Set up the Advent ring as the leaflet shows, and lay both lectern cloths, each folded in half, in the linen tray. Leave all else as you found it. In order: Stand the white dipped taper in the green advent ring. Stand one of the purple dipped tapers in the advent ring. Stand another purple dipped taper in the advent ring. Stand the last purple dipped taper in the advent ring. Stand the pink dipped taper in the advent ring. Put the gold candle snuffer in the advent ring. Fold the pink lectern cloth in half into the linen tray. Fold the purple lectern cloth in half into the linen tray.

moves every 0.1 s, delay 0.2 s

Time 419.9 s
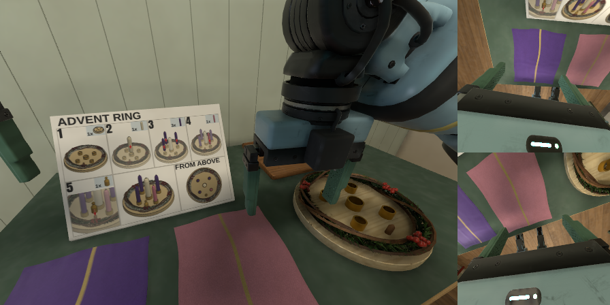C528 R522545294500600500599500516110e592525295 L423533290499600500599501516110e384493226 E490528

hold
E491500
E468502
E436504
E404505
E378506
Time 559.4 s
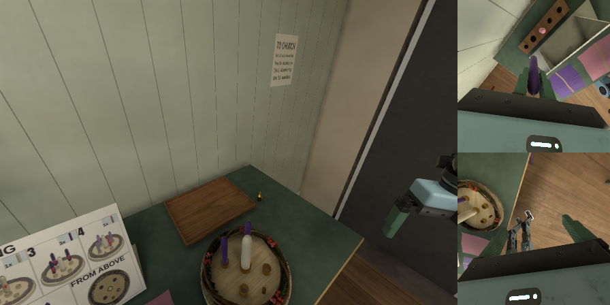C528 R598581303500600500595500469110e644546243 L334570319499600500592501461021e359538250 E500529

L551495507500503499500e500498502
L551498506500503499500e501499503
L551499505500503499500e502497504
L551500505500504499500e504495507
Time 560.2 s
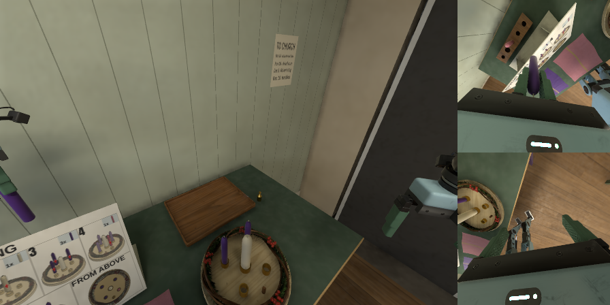C528 R598581303500600500595500469110e644545243 L379566324499600500588501453021e361535252 E500529

L552498506500504499500e513488519
L551503505500503499500e514490521
L551502504500503499500e514489519
L549510500499503500500e514493520
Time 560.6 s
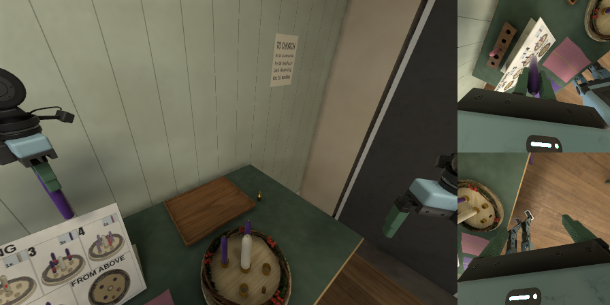C528 R598581304500600500595500469110e644546244 L402566327499600500585501448021e365531261 E500529

L549511496500503500500e513494518
L548513494501503499500e514494517
L547516493500503499500e516496519
L548514493500503499500e519494520
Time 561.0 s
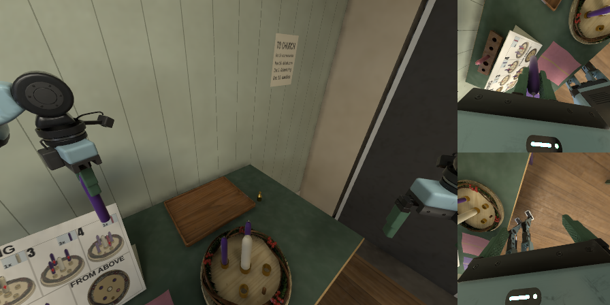C528 R598581303500600500595500469110e644545243 L424569325499600500583501444021e372526268 E500529

L548518493499503500500e521496523
L548517494500503500500e524497524
L548515494501503499500e526496523
L548515493500503499500e529496523
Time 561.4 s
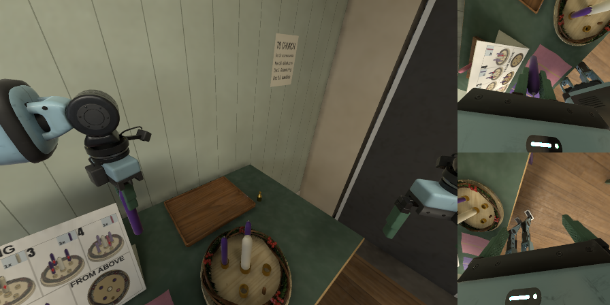C528 R598581303500600500595500469110e644546243 L445577322499600499580500441021e380524278 E500529

L548517492500502500500e533499524
L548515493500502500500e535499523
L548517494500503499500e537500522
L548518494500503499500e539504521
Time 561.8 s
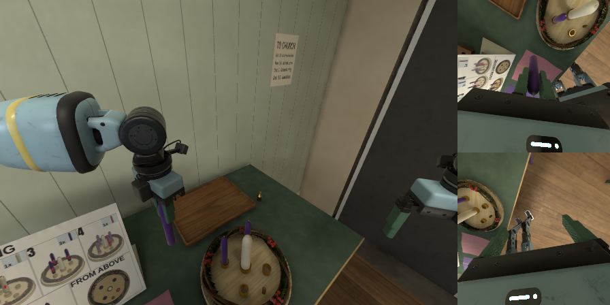C528 R598580303500600500595500469110e644546243 L466583319499600500578501438021e394523289 E500529

L548514494501503500500e541502518
L548515493500503500500e543504516
L547518492499503500500e543508515
L544519495500502499500e541509511
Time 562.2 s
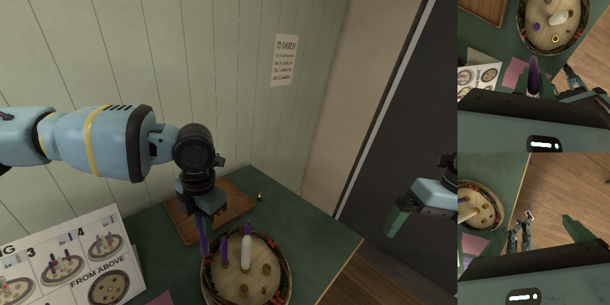C528 R598581303500600500595500469110e644546243 L488591316499600500575501434021e412523298 E500529

L539527496500502499500e538514510
L532534498501502499500
L524542499501502500500
L514547500
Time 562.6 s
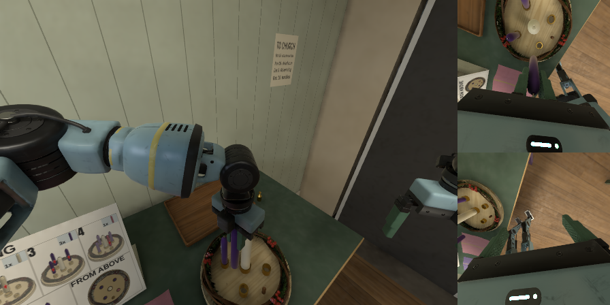C528 R598581303500600500595500469110e644546243 L506601314500600500573500431021e430528303 E500529

L506547500e511525505
L501535500e506517503
L500521501e503510502
L499514501
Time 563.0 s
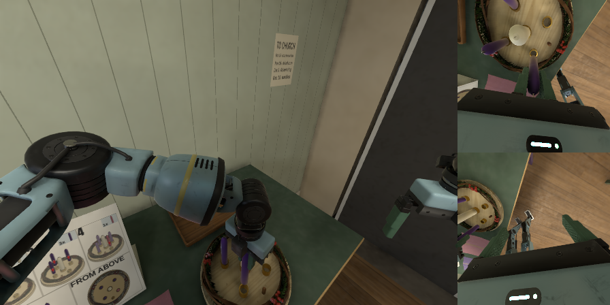C528 R598581303500600500595500469110e644546243 L512621314499600500572500431021e440539306 E500529

L499513500
L500508500
hold
hold
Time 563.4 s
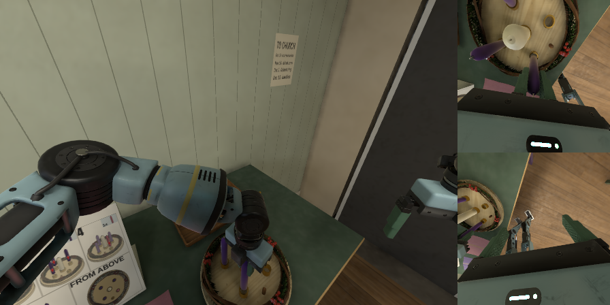C528 R598581303500600500595500469110e644546243 L512627314499600500572500431021e441543307 E500529

hold
L500502499
L500504498
L500505498
L499505499
L500505499
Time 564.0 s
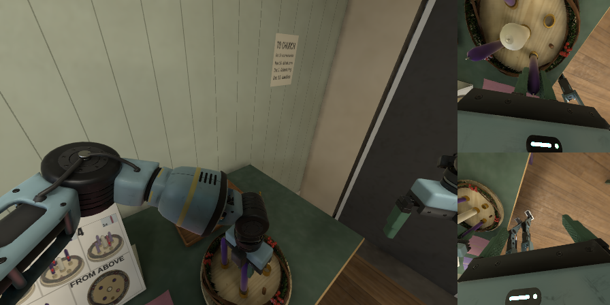C528 R598581303500600500595500469110e644546243 L512629313499600500572501431021e441544307 E500529

L500505500
L500505500
L500505500
L500505499
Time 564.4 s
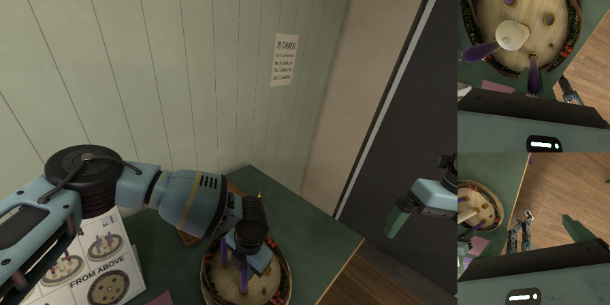C528 R598581303500600500595500469110e644546243 L512631313499600500572500431021e441546307 E500529

L499506499
L499505499
L499505499
L499506499
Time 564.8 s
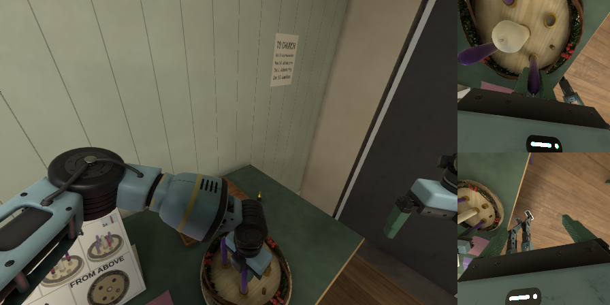C528 R598581303500600500595500469110e644546243 L512633313500600501572501431021e442547307 E500529

L500506499
L500505499
L499505499
L499505499
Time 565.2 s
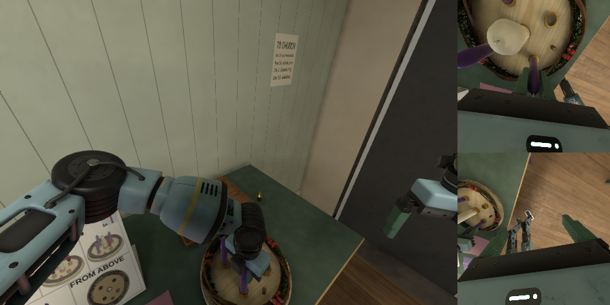C528 R598581303500600500595500469110e644546243 L512635313500600501572501431021e442548307 E500529

L499505499
L500500500500500500500
hold
L500500500499500500500
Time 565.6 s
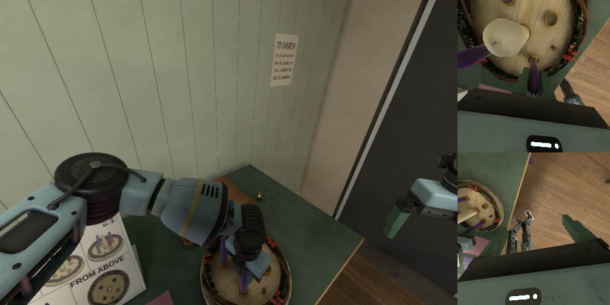C528 R598581303500600500595500469110e644546243 L512637313500600501572501431021e442549307 E500529

hold
hold
L500500499
L500500499500500500523
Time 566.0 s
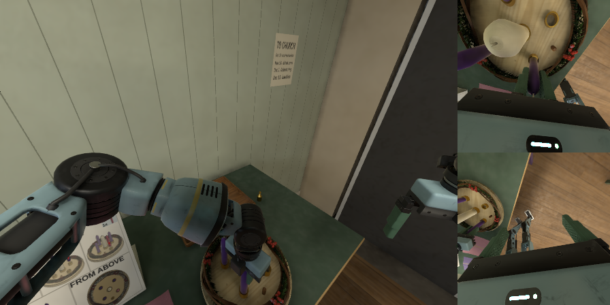C528 R598581303500600500595500469110e644546243 L512637313500600501572500431021e442549307 E500529

L499500499499500500500
hold
L500500500
hold
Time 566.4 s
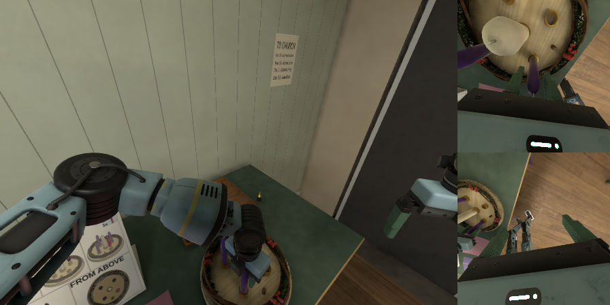C528 R598581303500600500595500469110e644546243 L512637313500600500572500431044e442549307 E500529

hold
hold
hold
L500478501
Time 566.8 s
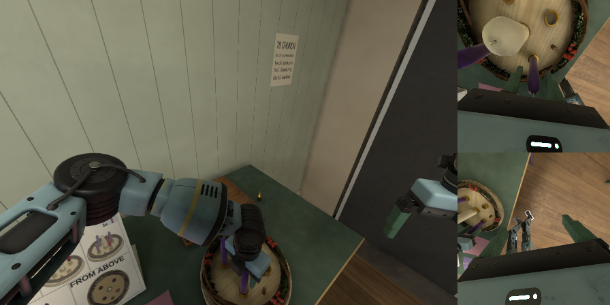C528 R598581303500600500595500469110e644546243 L512637313500600500572500431044e442550307 E500529

L500455501
L499447501501500501500e494467496
L497452500e494470496
L488459503e485476496
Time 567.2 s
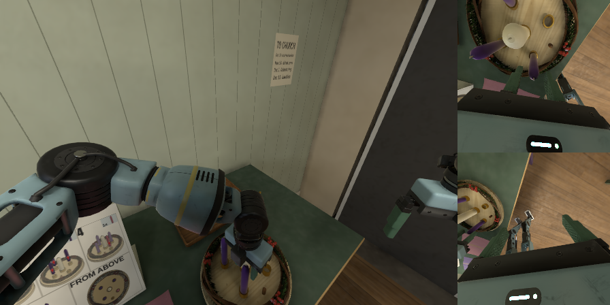C528 R598580303500600500595500469110e644546243 L512624313500600500572500431044e440544307 E500529

L475469505499499501500e474482495
L462477508499497500500e463486493
L453485509500497500500e455490492
L450488509500497500500e453493490
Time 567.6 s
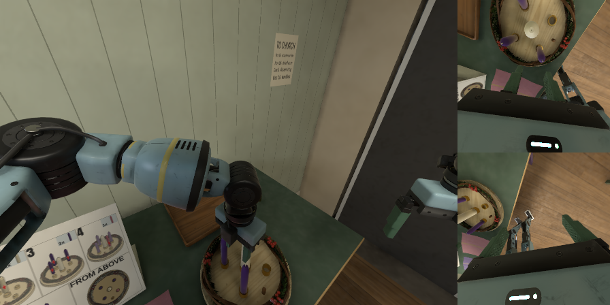C528 R598581303500600500595500469110e644546243 L504607315499600501573501431044e433533305 E500529

L450487509500497500500e454494486
L451486509500497501500e457494483
L451488509499496501500e459497482
L451488509499496500500e460499480
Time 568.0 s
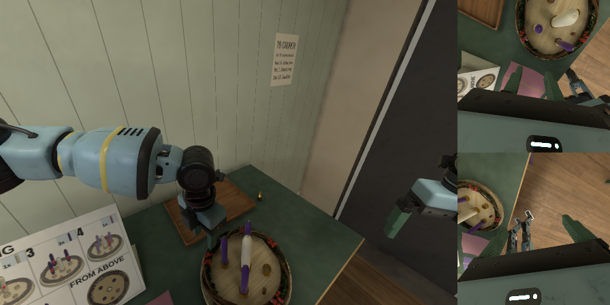C528 R598580303500600500595500469110e644546243 L482601319500600501576501435044e412529300 E500529

L451486509500497500500e462499478
L451486509500497501500e465499477
L450487508500497501500e467501476
L451486508500497501500e469501475
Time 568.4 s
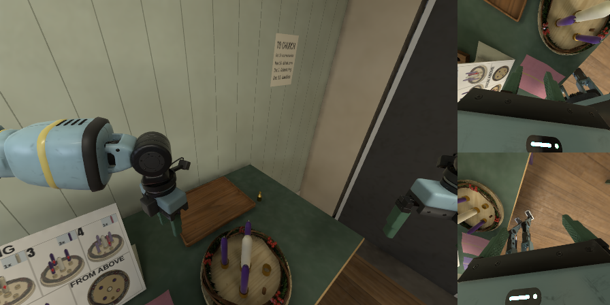C528 R598581303500600500595500469110e644546243 L461595323500600500579501439044e394528291 E500529

L451487509500496500500e473502475
L451488509500496500500
L450488509500497501500
L449492507500497501500
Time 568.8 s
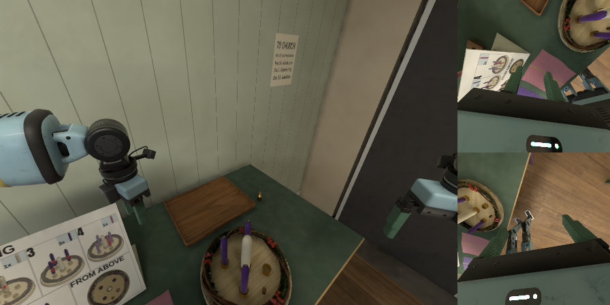C528 R598581303500600500595500469110e644546243 L438589327500600500582500443044e380529280 E500529

L450494505500496500500
L449497504500496500500e483506478
L448499503500496501500e485505479
L448499501500496501500e486508480
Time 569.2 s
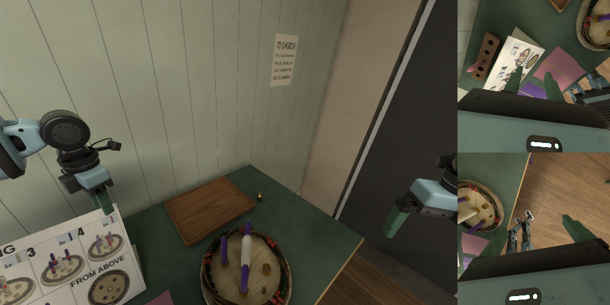C528 R598581303500600500595500469110e644546243 L416586330500600500585500448044e370533270 E500529

L448499501500496501500e488508481
L449500501500495500500
L449499501500495500500
L448501501500496501500
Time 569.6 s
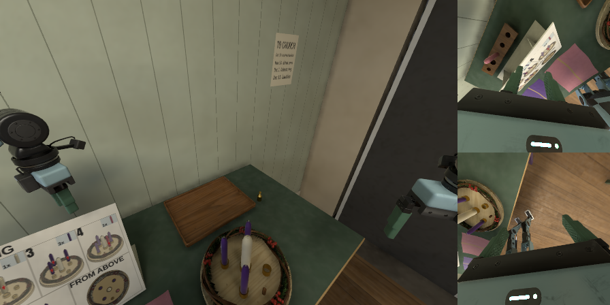C528 R598580303500600500595500469110e644546243 L393585330499600500588501453044e364536260 E500529

L448501502500496501500
L448501502500495501500e498501494
L449501501500496501500
L453508502501497500500
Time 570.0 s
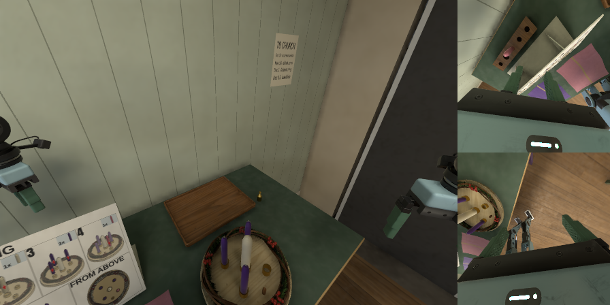C528 R598581303500600500595500469110e644546243 L370586331500600500591500459044e361539256 E500529

L459521504500498500500
L467532506
L475541507500499501500
L484547505
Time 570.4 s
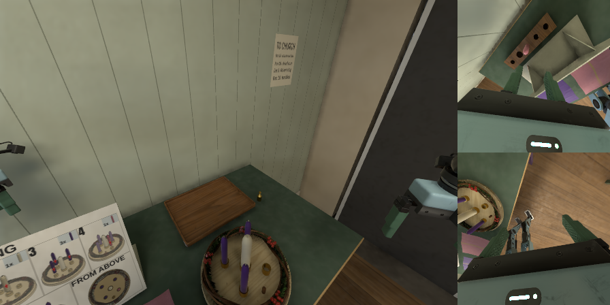C528 R598581304500600500595500469110e644546244 L350592333500600500593500463044e361541257 E500529

L493550502e501512505
L498551501e501512505
L500550501e502514506
L500540501e502512506
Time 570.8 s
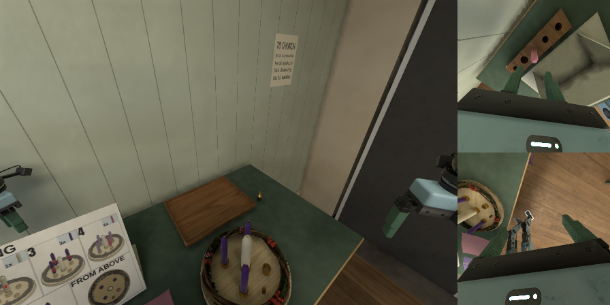C528 R598581303500600500595500469110e644546243 L344613334499600499593501464044e362546260 E500529

L500529500e502509504
L501525499e502509504
L500524500e503508504
L500525500e503509506
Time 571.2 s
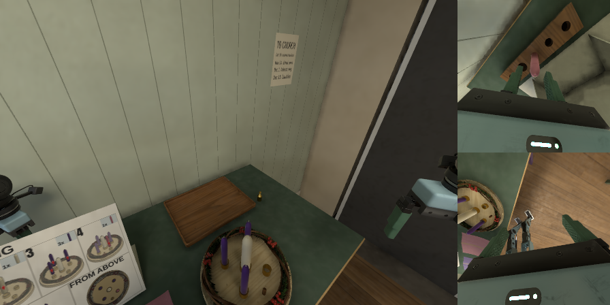C528 R598580303500600500595500469110e644546243 L344629333499600500593501464044e363551262 E500529

L500523500e503509505
L500514500e502506503
L500504500e501501500
hold
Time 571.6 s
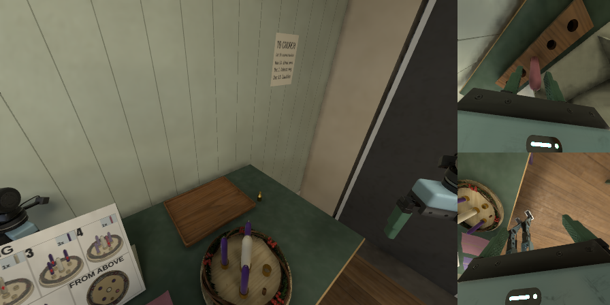C528 R598580302500600500595500469110e644546243 L344639333499600500593501464044e364555264 E500529

hold
L501500500500500500492
L502500500500500500460
L502500500500500500460
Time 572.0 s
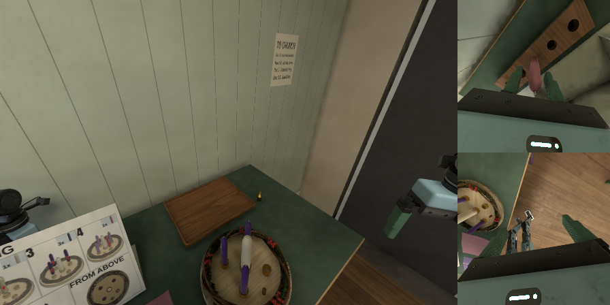C528 R598580303500600500595500469110e644546243 L344640333499600500593501464044e365556265 E500529

hold
hold
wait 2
L500491500
L500483500
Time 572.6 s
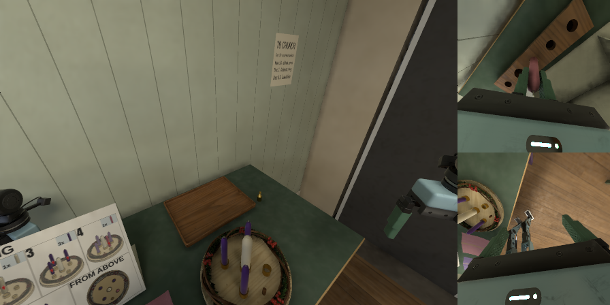C528 R598580303500600500595500469110e644546243 L344640333499600500593501464021e365556265 E500529

L500480500
L500481500
L500481500
L500478500
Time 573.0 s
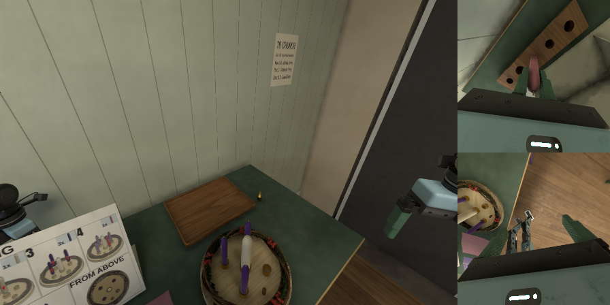C528 R598580303500600500595500469110e644546243 L344634333499600500593501464021e363553263 E500529

L500467500
L500454500e497484493
L500448500e499482494
L500451499e500485496
